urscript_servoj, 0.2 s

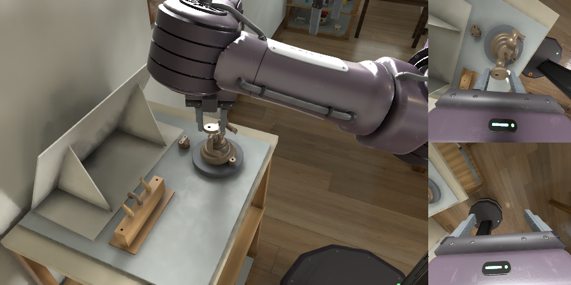R joints -27 142 31 115 -60 36 152, 446 -252 286, 0 0 -100, 0 -100 0, 110. L joints 111 38 -118 103 -72 13 101, 482 180 166, 0 0 -100, -79 -61 0, 43. Torso joints 730. Base. Camera 49 647 731, 48 -53 -70, -75 -67 -1
servoj([-0.4703, 2.4865, 0.5328, 2.0056, -1.0476, 0.6324, 2.6465]) # right
rq_move(0) # right
servoj([1.9413, 0.6605, -2.0617, 1.7921, -1.2608, 0.2262, 1.7553]) # left
rq_move(156) # left
set_torso([0.730])
set_base([0.000, 0.000, 0.0000])

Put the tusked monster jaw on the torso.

servoj([-0.4696, 2.4859, 0.5331, 2.0067, -1.0478, 0.6325, 2.6471]) # right
servoj([1.9400, 0.5816, -2.0515, 1.7569, -1.2440, 0.2495, 1.5635]) # left
rq_move(170) # left
